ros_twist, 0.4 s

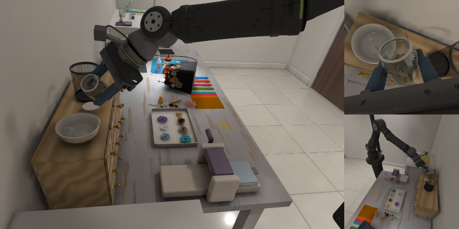R 305 753 295, -1 70 -71, 81 42 41, 53. Camera -201 647 579, 81 -15 -57, -13 -99 8

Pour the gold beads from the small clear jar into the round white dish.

twist: {linear: {x: 0.005, y: 0.001, z: -0.008}, angular: {x: -0.13, y: -0.27, z: 0.00}}
gripper: {position: 0.043}
